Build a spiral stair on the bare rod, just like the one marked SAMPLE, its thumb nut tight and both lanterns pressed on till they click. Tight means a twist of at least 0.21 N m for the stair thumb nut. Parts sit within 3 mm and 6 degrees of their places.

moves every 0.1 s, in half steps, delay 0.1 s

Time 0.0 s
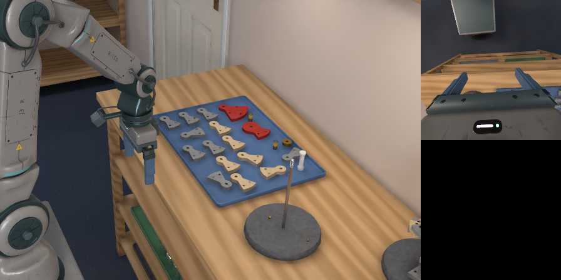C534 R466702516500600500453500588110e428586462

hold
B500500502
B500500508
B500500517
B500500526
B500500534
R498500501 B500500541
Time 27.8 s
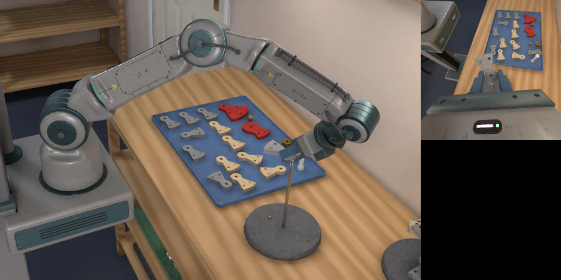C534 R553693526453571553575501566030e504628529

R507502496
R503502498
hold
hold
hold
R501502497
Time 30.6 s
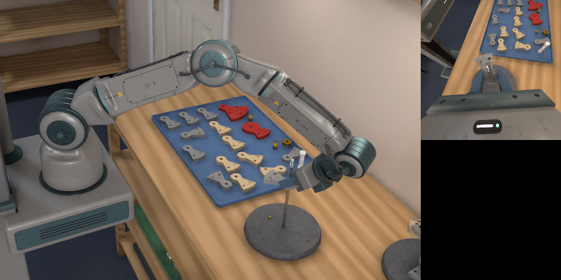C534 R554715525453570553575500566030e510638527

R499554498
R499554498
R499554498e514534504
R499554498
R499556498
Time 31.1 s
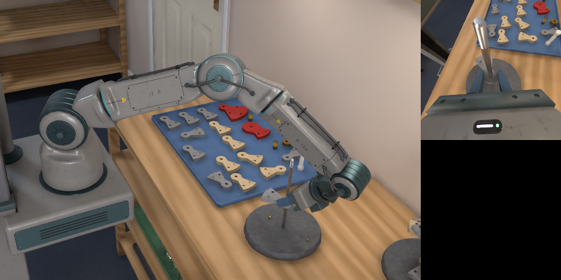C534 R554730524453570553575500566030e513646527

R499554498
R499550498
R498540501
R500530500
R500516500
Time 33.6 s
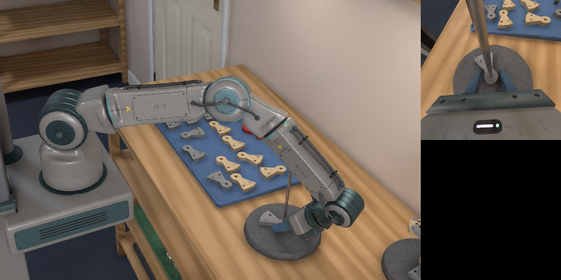C534 R554748524453571553575500566042e517658525

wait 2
R500498500
R500494500
R500490500
R498486501
R498486501
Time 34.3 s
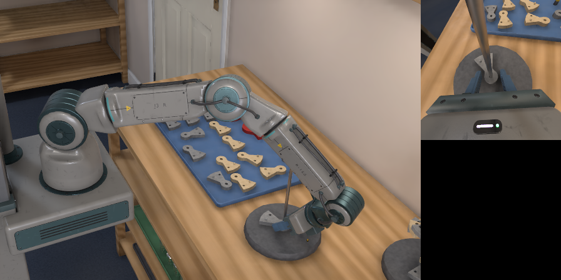C534 R554747524454571553575500566042e516657526

R500488500
hold
R500496500
hold
hold
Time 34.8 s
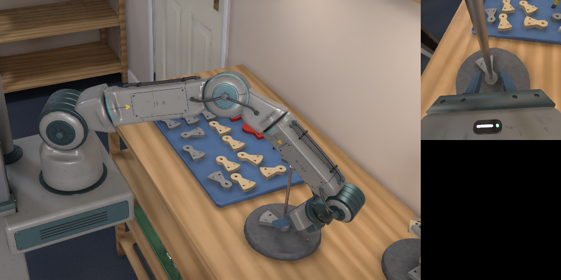C534 R554745524454571553575500566042e516655526

hold
R501474497
R504446495
R507420492
R508408491
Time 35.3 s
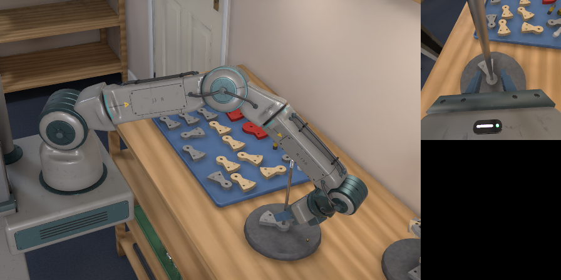C534 R554737524454571553575500566042e515652526

R508398491e484456500
R508396491
R510396490
R512396489
R510398494501498502500
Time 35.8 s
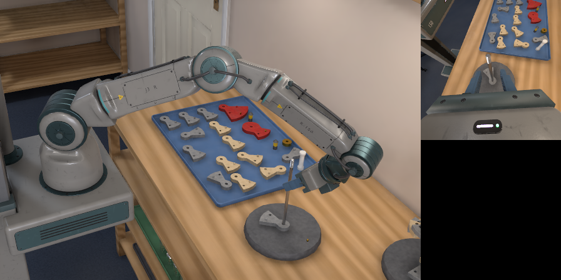C534 R557710521454571553575500566042e510640525

R508404502501492502505e487476485
R497432515501480502500e490482490
R488462528500470500504e491484496
R481486536500466500500e492488507
R480494537500464500504e495488515
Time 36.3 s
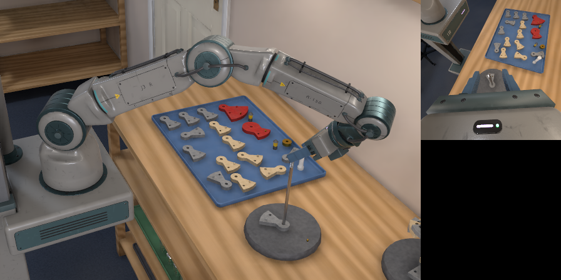C534 R557691524446571545564500577051e507634523

R480500537501462502500e498492517
R481502536500462500504
R483502535500464500500e497494523
R482500538500464500505
R484500537500464500500
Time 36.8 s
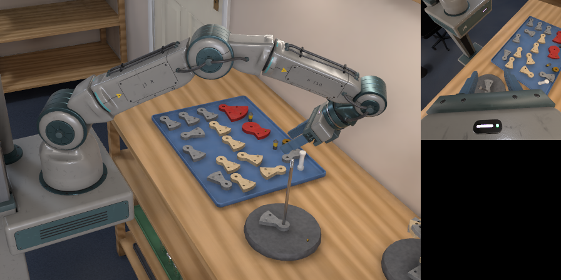C534 R552691534434571524534500594064e506631528

R484500537500464500504e497494532
R486500536500464500500
R488500535500464500503
R489502536500464500500
R490504535500464500504
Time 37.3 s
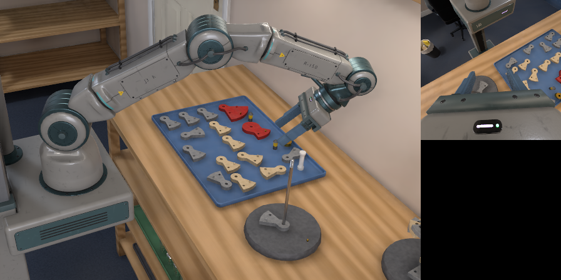C534 R548692543430571500501500600071e505630536

R490506531500464500500
R490510531500464500500
R491512533500462500500
R495512531500462500505
R497514527500464500500
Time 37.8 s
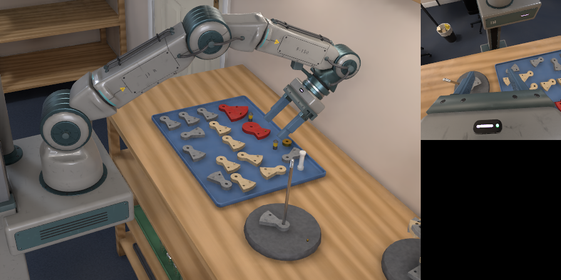C534 R546694552433571476467500594080e503628546

R499516526500464500500
R500518528500464500500
R501520530500464500503
R503524529500464500500
R502528527500464500500
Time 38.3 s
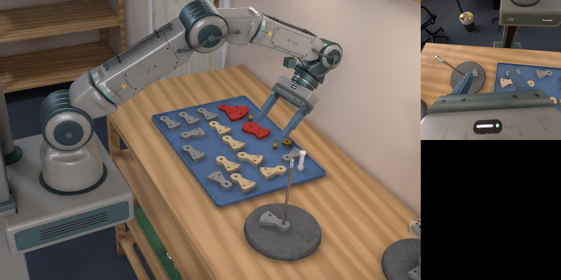C534 R546699559445571456437500578083e501629555

R503530526500464500500
R504530523500464500500
R507534524500464500500
R509534525499464498505
R511536524499464498500
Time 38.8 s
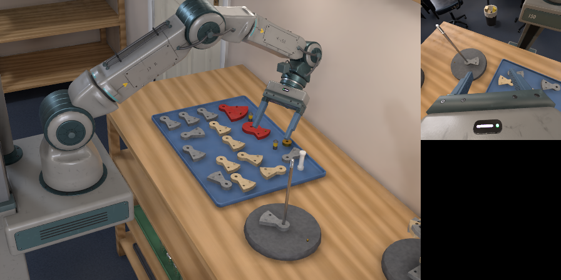C534 R548707566462570440415500553083e499630563

R511538524500462500497
R513540523502462499500
R513540523502464499500
R511540524500464500500
R511540524500464500500
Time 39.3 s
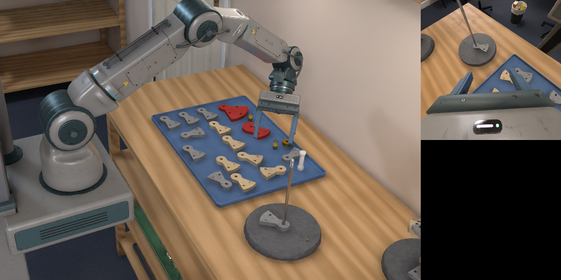C534 R551718572485571431402500521085e498631569

R512540525500464500500
R514540524500464500500
R514542524502464499500
R514540524502464499500
R512540525500462500500e500508512
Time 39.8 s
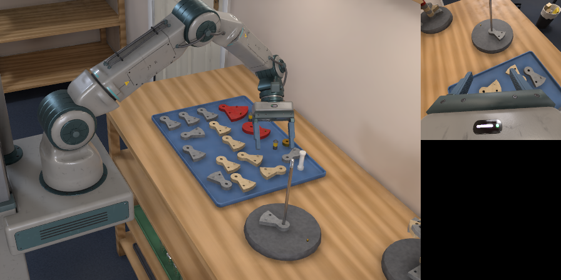C534 R555729579509571430401500488085e496634574

R512544525500464500500
R510548517502476499500
R506546510502488499500
R502536503500494500500
R500526500
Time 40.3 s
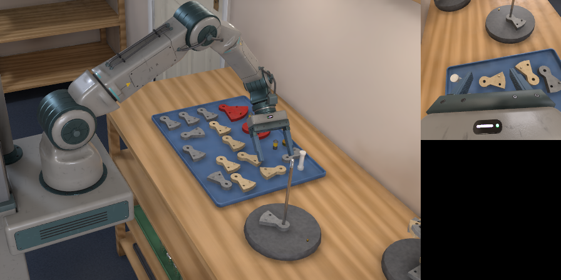C534 R557741584524571434406500466085e497638578

R500512500
R500504500
hold
hold
hold
R499514498
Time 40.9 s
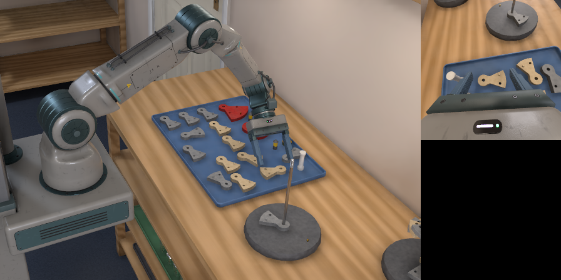C534 R557743584525571434406500465085e498640579

R499530498
R498536501
R499532503
R500524500
R500516500
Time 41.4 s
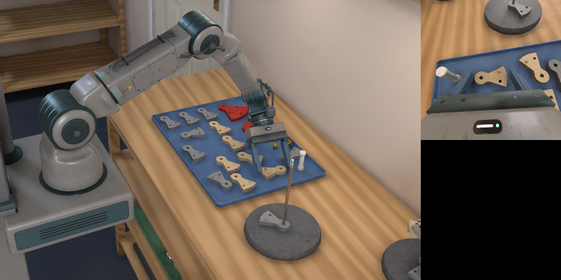C534 R557751584525571434406500465085e499645580

R500508500
hold
hold
R500500500500500500482
hold
hold
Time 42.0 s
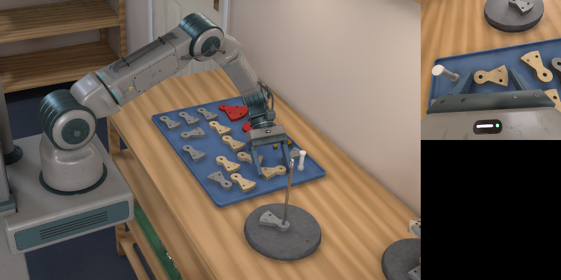C534 R557752584525571434406500465079e499646581

hold
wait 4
R499482498
R500464496
R499442491500502500500
R500428484500504500500
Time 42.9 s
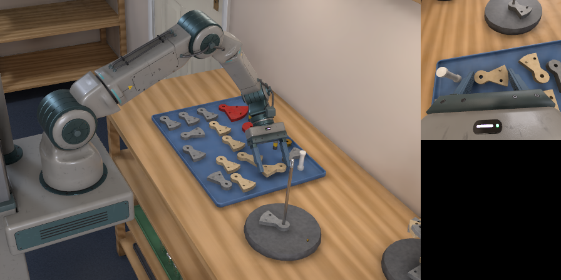C534 R557749584525571434406500465076e498644580

R501416474500506500500
R501410462500508500500
R501408458500510500500e484440456
R502410455500510500500
R502410455500510500500
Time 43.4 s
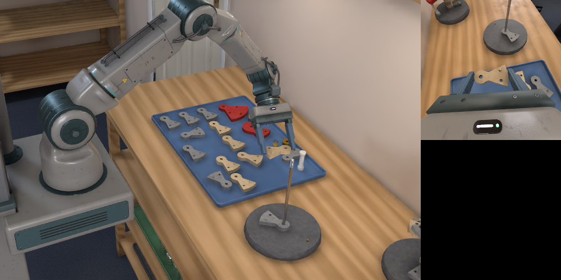C534 R557727576521571433404500470076e494628571

R502410455498508501500
R504410454498510501500
R502414451500510500500
R498418444500512500500
R494422437500512500500
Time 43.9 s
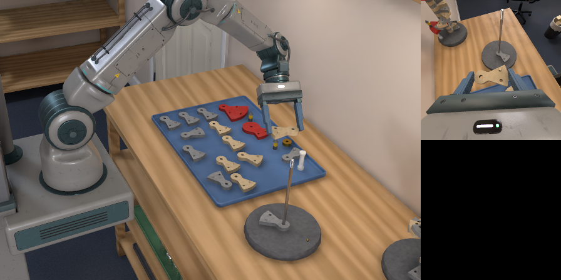C534 R558703564515571431402500479076e487614561

R495432427498514501500
R492448417498514501500
R487472408500516500500
R482490404499516498500
R480502401499516498500
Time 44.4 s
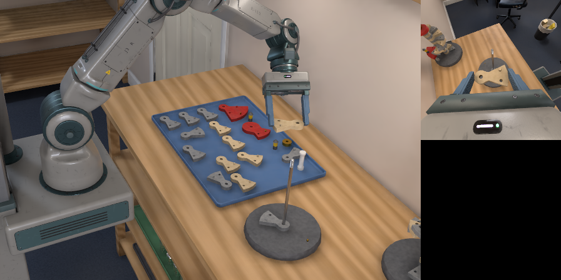C534 R556687543506571430400500491076e481605551

R479506404500516500500
R483518427501512502500
R490528455500508500500
R495530480
R499524494
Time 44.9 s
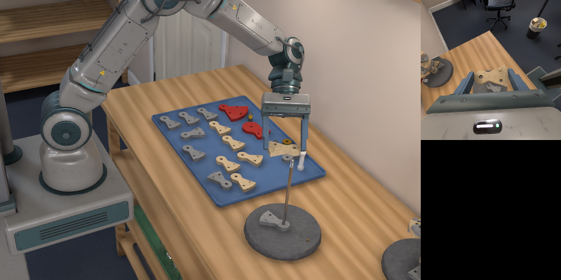C534 R551691522498571430400500504076e480603544

R500514500
hold
R499500503
hold
R500500500
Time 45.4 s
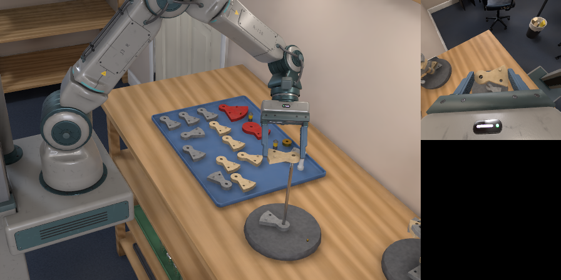C534 R551694521498571429400501504076e481604544

hold
hold
R500504500
R501508502
R500512500
R500516500
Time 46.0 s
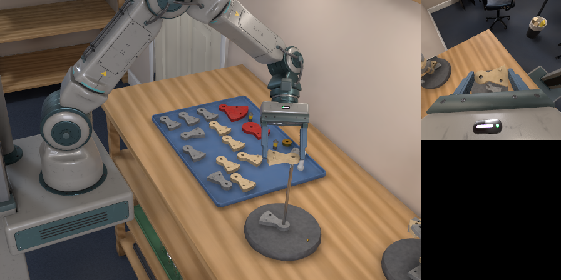C534 R551695521498571429400501504076e481604544

R500524500
R502530499e517514497
R500538500
R500544500
R501568502
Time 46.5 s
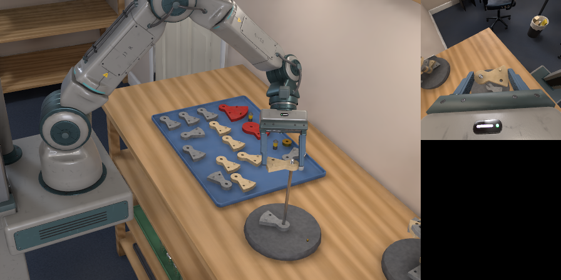C534 R551701521499570428400503504077e484606544

R503580501
R501564502
R501562502
R503566501
R503564501
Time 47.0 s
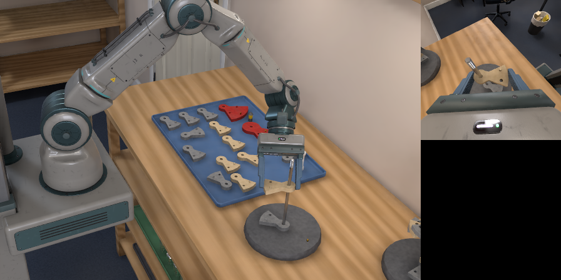C534 R551719521497571429400500504076e492614546

R502564499
R502566499
R502566499
R502564499
R502554499
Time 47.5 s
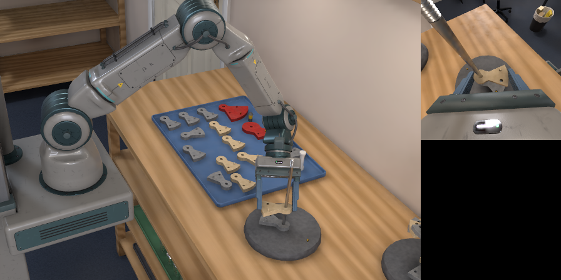C534 R551737521497571429400500504076e500624549

R500538500e518526499
R500520500
hold
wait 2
R502502499500498500500
R502504499
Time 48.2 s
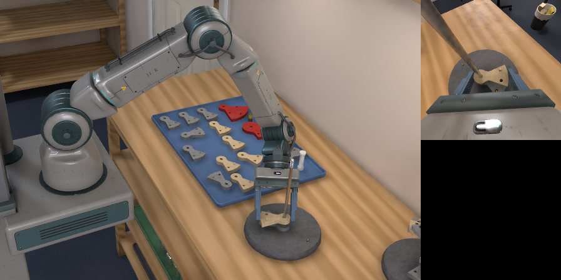C534 R551744521498571429400501504076e503630550

hold
R502506499
R500506500
R500506500
hold
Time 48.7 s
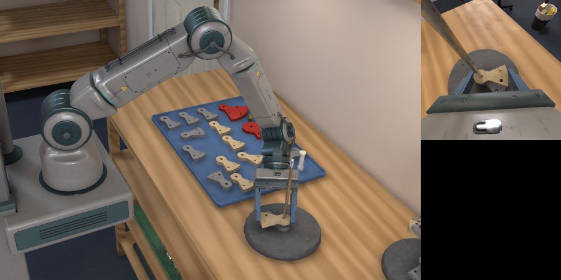C534 R551744521498571429400501503076e504630550

hold
hold
hold
R500506500500500500514
R500504500500500500511
hold
